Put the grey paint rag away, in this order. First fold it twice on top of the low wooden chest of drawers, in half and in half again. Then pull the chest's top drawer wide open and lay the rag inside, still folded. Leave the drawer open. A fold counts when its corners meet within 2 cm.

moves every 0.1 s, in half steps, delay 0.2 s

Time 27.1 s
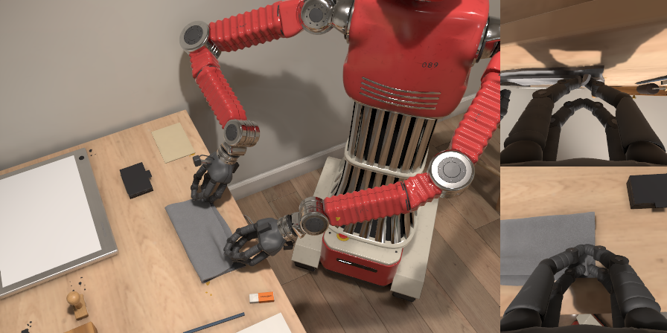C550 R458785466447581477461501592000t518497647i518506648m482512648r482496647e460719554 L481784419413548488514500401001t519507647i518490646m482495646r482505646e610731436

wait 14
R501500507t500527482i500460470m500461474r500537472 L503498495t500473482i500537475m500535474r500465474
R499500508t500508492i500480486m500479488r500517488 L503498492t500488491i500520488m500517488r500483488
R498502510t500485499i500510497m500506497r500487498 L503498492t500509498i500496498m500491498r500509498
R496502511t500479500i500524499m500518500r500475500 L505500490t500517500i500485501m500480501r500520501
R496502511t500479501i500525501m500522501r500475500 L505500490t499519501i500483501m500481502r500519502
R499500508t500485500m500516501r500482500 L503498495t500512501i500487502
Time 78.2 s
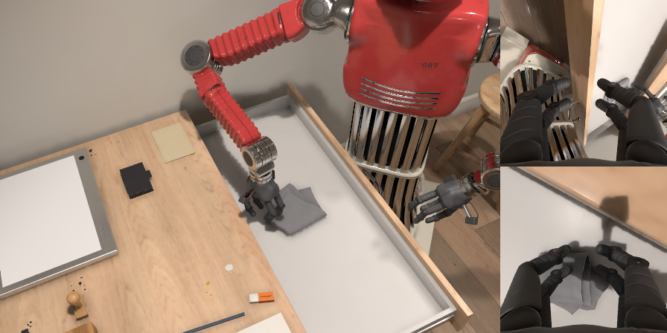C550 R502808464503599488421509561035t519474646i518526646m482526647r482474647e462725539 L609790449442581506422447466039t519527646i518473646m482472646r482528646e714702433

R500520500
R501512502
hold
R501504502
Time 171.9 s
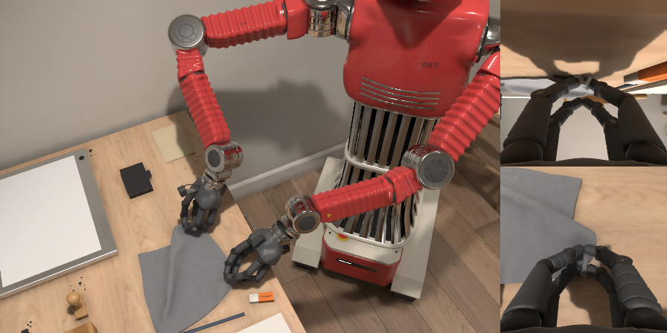C550 R453787445457586475451501587000t518494647i518508647m482511649r482490648e456695527 L482787405427558465543499410008t518511647i518487647m482493648r482505649e603740450

R525464529500506500500t500510495i500486493m500483493r500516493 L510466515500508500500t500472482i500540472m500541468r500457466
R530466535500508500500t500520488i500472483m500470484r500530484e497486521 L513466521500512500500i500539473m500540470r500458467
R532468538500510500500t500528481i500461472m500459472r500540472e497486521 L515466524500514500500t500473483
R534468540500510500500t500529480i500460470m500458470r500542470 L516464528500516500500
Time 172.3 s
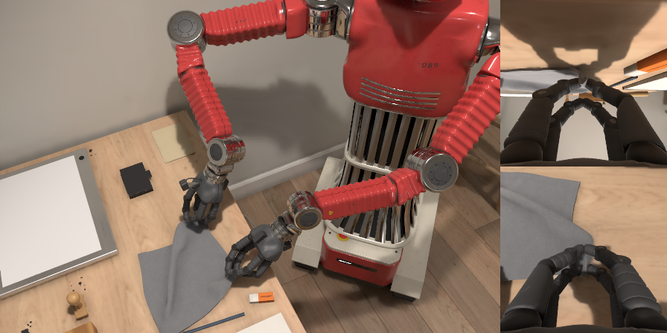C550 R456782448456587476453501588000t518496647i518507647m482510648r482491647e456693532 L483782407426559468540499408001t518507646i518490646m482495647r482504648e607742447

R534470540500510500500t500528481 L516464528500516500500
R532468538500510500500r500541471 L516464528500516500500
R531472537501508502500 L515468527500514500500
R518482524 L510480518500510500500
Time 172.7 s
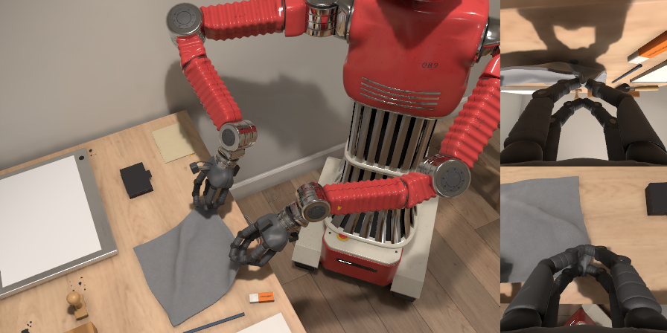C550 R462776455455586478459501591000t518497646i518506647m482509647r482492647e455692535 L486776412423559475531499405001t518507646i518490646m482495647r482504648e612742443

R505492509502502499500
hold
hold
hold
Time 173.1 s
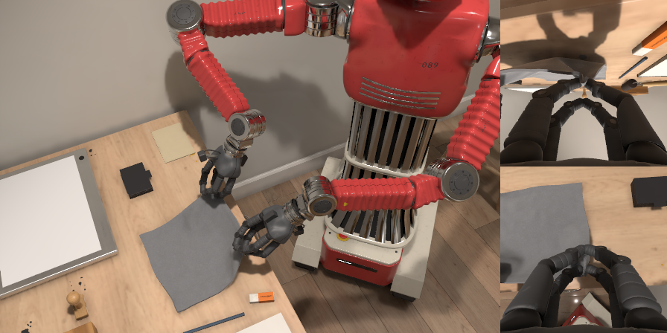C550 R466773460454586480462501593000t518497646i518506647m482509647r482492647e455691538 L488772415422559480524499403001t518507646i518490646m482495647r482504648e615742441

L501496502
R503498500
R504498502
hold
hold
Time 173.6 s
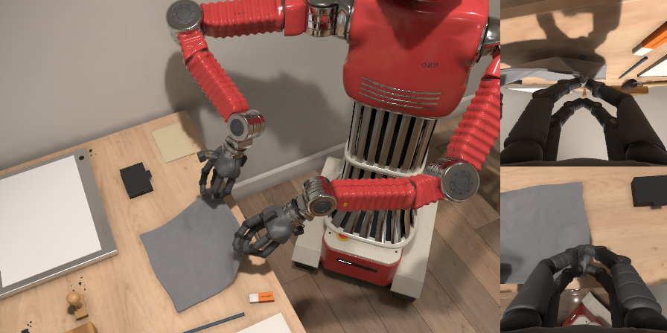C550 R466773460454587481462500593000t518497646i518506647m482509647r482492647e455691538 L488772415422559480524499403001t518507646i518490646m482495647r482504648e615742441

hold
R505454506500500497500 L512454508498500507500
R511410509502500493500 L524410513497500515500
R515384511502500493500e500466531 L533386517496500520500
R515388511503500492500e501466523 L531390515496500520500e534506487
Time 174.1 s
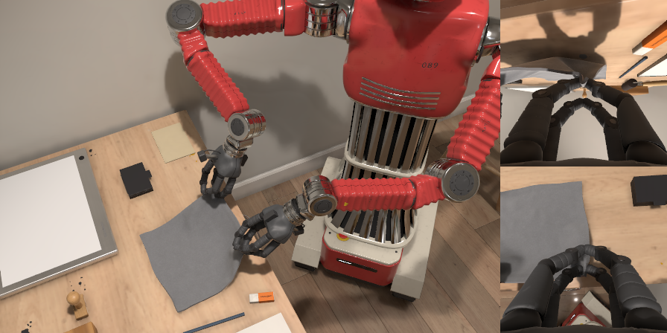C550 R466770461455587481462500593000t518497646i518506647m482509647r482492647e455691539 L489769416421558480524499403001t518507646i518490646m482495647r482504648e616743440

R515390511503500492500 L529392515494500518500e526504488
R515392511505502493500 L530394514496500517500e522500486
R515386511505502493500 L531386515496500520500
R511392509503500492500 L527394514496500520500
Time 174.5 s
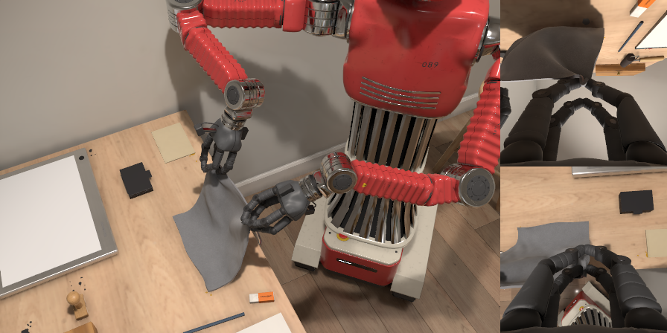C550 R470745463460590483462501593000t518497646i518506647m482509647r482492647e455683546 L496744419413544478524499403001t518507646i518490646m482495647r482504648e625743436

R495422504502500493500 L508422506495500515500
R476454494502500496500 L490450498496500511500
R461498486 L470492486498500507500
R455528481 L458526481
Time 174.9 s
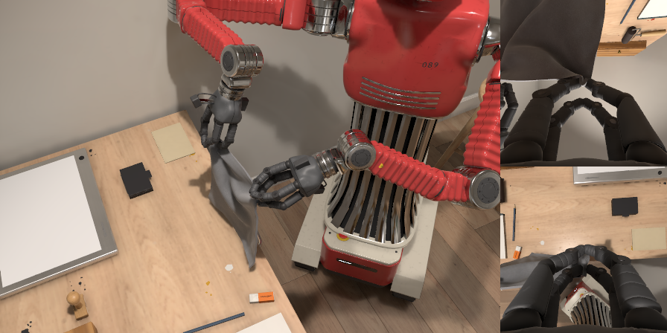C550 R471727465465592484462501593000t518497646i518506647m482509647r482492647e456679547 L500726421409534477524499403001t518507646i518490646m482495647r482504648e627742434

R451548479498500504500 L449548480500502503500
R449556478495500510500 L446558477498500504500
R449562478493500514500 L445564476498500504500
R448566479493500516500e498510494 L445568479498500504500
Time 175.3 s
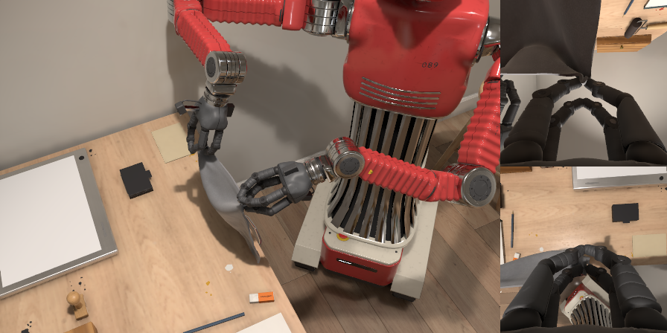C550 R462731461465592485462501593000t518497646i518506647m482509647r482492647e455681547 L492729417408531477524500403001t518507646i518490646m482495647r482504648e622741436

R455568481493500519500e499510490 L452570481498500504500
R464570483491500521500 L460576484500500506500
R475576490490500522500 L473580486498500507500
R484574493490500522500 L482576492498500507500
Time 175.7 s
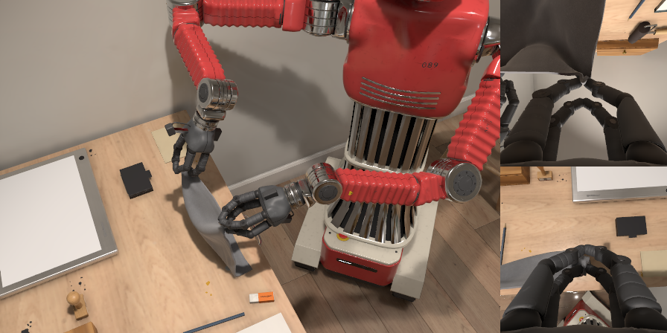C550 R450747455453586481462500593000t518497646i518506647m482509647r482492647e455685544 L479745412407528477524499403001t518507646i518490646m482495647r482504648e613741441

R495546497493500514500 L493546498
R500514500497500505500 L498514501
hold
hold
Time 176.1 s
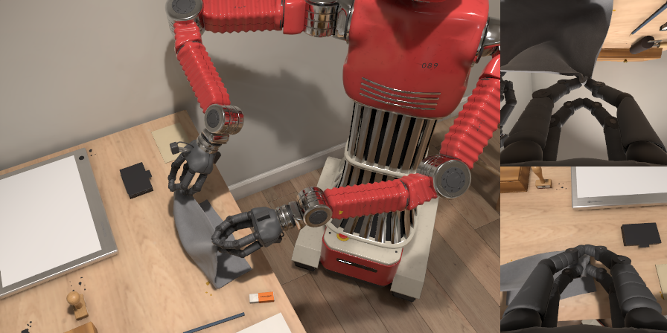C550 R447759453444579477462500593000t518497646i518506647m482509647r482492647e455688542 L476758410406524477524500403001t518507646i518490646m482495647r482504648e611743444

hold
hold
L501496502
R503502503 L503502503500498497500
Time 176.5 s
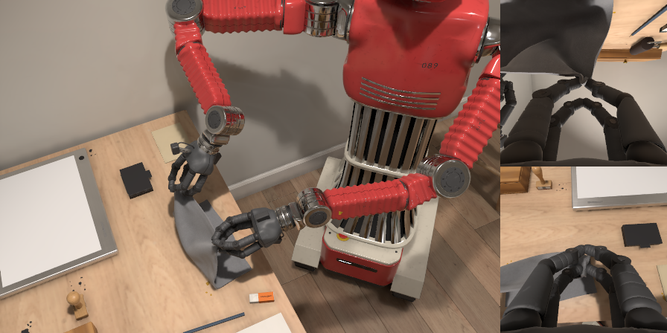C550 R447759454443579477462501593000t518497646i518506647m482509647r482492647e455688542 L476758410406524477524500403001t518507646i518490646m482495647r482504648e611743444

R514528507500496500500 L511528507502494490500
R527556514500494500500 L520554514504490483500
R534572515500492500500 L526568518506488479500
R534572515500492500500 L526570515506488476500
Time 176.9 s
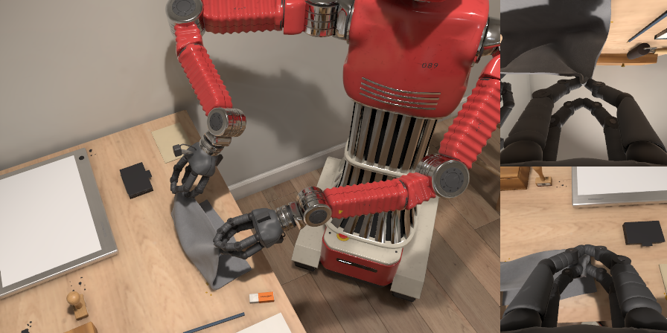C550 R449763454444579476461500592000t518497646i518506647m482509647r482492647e455689541 L477762411408529475526500404001t518507646i518490646m482495647r482504648e611744445

R527566514500494497500e501514483 L522564513507494478500
R523562512502498493500 L518560511507498481500
R519550510502500493500 L516548510504500486500e502508512
R516534510502500496500 L516534510502500493500
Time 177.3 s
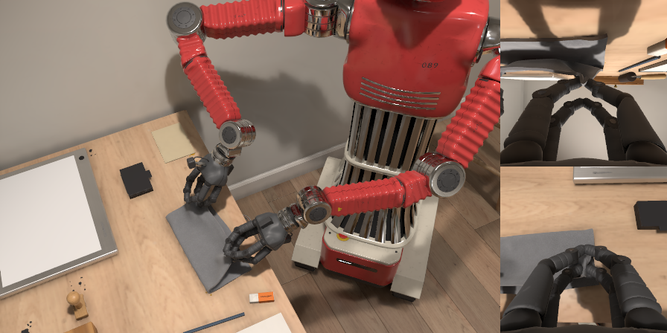C550 R455778457446580474457501590000t518497646i518506647m482509647r482492647e455693539 L482777414415544471532500405001t518507646i518490646m482495647r482504648e612750451

R511516507 L512516508500500497500
hold
R501498502
hold
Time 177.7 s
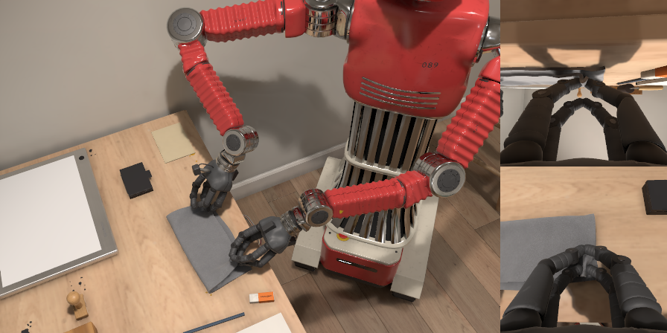C550 R458785458448581475457501590000t518497646i518506647m482509647r482492647e455695536 L485784415417548471532499405001t518507646i518490646m482495647r482504648e613752453

hold
hold
L500496500
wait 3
R500496503t500523485i500464475m500463475r500536476 L502496499t500477486i500535477m500535474r500463472
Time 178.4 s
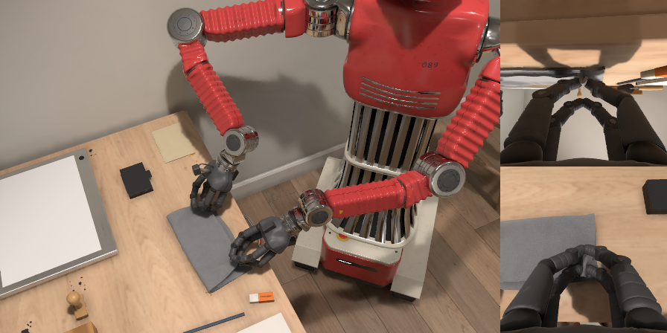C550 R458785458448581475457501590000t518497646i518506647m482509647r482492647e455695536 L485784415417548471532499405001t518507646i518490646m482495647r482504648e613752453

R497496505t500504495i500486490m500483490r500515490 L503496497t500492494i500517490m500516489r500484488
R498496507t500483500i500513499m500510498r500488499 L505496496t500511500i500494499m500490498r500511497
R498496507t500478500i500524500m500520499r500479500 L505494496t500517501i500485500m500481500r500521499
R498496507t500478502m500523500r500476501 L503494495t500518502i500482501
R497496505t500487501m500516501r500484501 L502496496t500510501i500487502
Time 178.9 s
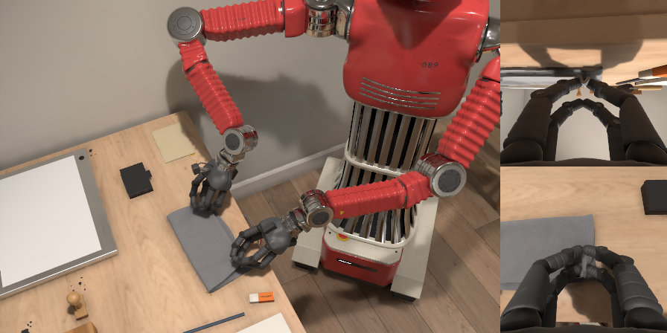C550 R457785459448581475457501590015t518483646i518515645m482516645r482483646e455695537 L485784414417548471532499405014t518516646i518486645m482488645r482511645e614751452

R497496505m500506500r500495500 L503496497t500503500i500495500
R497492505m500500501 L503492497t500499500i500500501
R500474503m500499500 L503474497i500501500
R502456496502498499500 L510456497m500499500
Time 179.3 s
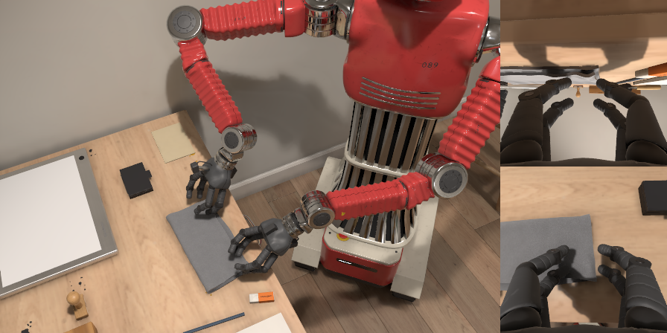C550 R457785460448581475457501590042t518471647i518529646m482531646r482469647e455695538 L486783413417548471532499405036t518526647i518474646m482476647r482525646e614751451

R503454482507494489500 L541448489502500499500
R504464465512490480500 L571456479502500496500
R507474447515490474500 L587462473500500494500
R515480435515492471500 L594466472502500493500
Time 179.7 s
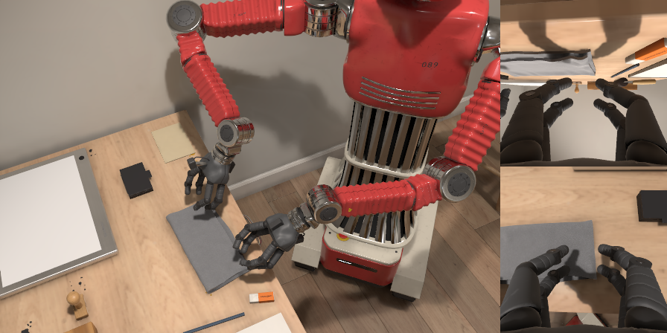C550 R457777457455586476454500589043t518471647i518530646m482530646r482469647e455692540 L494775411418550472533500405034t518525647i518475647m482475647r482525646e622752446

R526490423515496474500e510482416 L594468472503500495500
R536496409515498477500e518486392 L596466471502500496500
R540500402516500479500e528494384 L596466471502500496500
R540502405516500479500e536506385 L596468471502500493500
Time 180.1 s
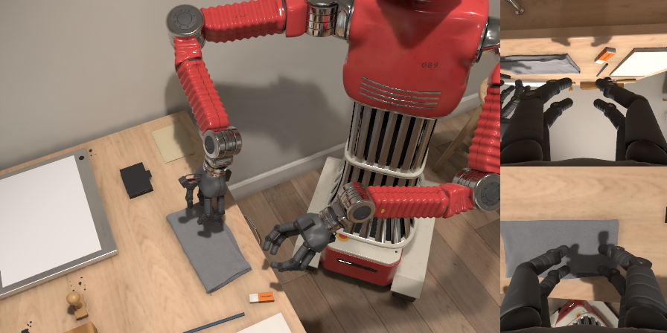C550 R462775441472595485450499587043t518471647i518530646m482530646r482469647e457689523 L513768405420553472533499406034t518525647i518475647m482475647r482525646e639752439

R539502407516500479500e544510389 L594466472502502493500
R540500402516500479500 L592468472
R540500405514502480500 L559480483502500496500
R535502412513502481500 L523492493
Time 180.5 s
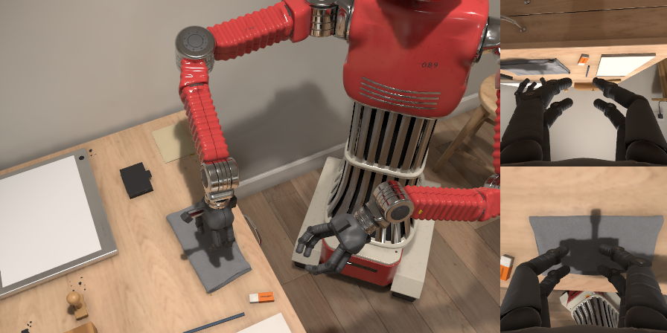C550 R470776423486599496450496587043t518471647i518530646m482530646r482469647e463690505 L531762400422556473532499405034t518525647i518475647m482475647r482525646e652750434

R521502445507500486500
R509498477 L500498500
hold
R497496503
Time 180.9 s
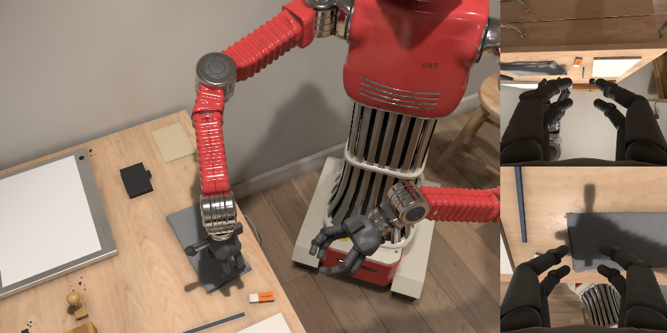C550 R477777409498600504450495586043t518470647i518530646m482530646r482469647e476695485 L536761398423558473533499406034t518525647i518475647m482475647r482525646e658748432

hold
hold
hold
R500496503
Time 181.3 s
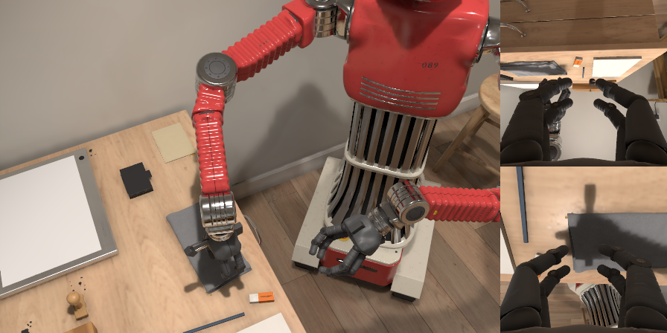C550 R477777408498600504450496586043t518470647i518530646m482530646r482469647e476695485 L536761398423558473533499406034t518525647i518475647m482475647r482525646e658748432

hold
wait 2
R502518496501500502500
R504538489504500502500
R508546488504500502500
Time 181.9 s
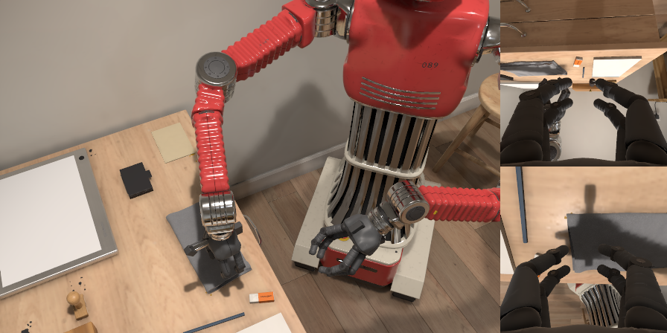C550 R477777409497600504450496587043t518470647i518530646m482530646r482469647e477695485 L536761398423558473533499406034t518525647i518475647m482475647r482525646e658748432

R507536489
R502526496501500502500
R502520499
R502516499
